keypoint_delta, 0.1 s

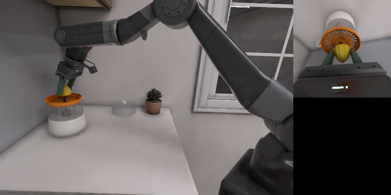R -341 183 629, -42 91 6, -13 1 -99, 52. Camera 370, 1 31 95, 100 -3 0

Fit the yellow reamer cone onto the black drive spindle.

R498508503498498493497498512
